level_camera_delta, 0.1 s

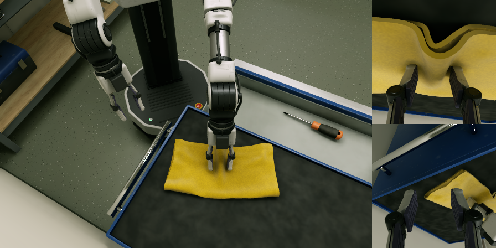R -183 653 406, 22 92 -31, 82 0 57, 42. L 57 782 295, -1 88 -47, 100 0 -1, 40. Camera 1766, -5 88 48, 100 5 0

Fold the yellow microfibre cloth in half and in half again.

R500500500 L499503500500500500493
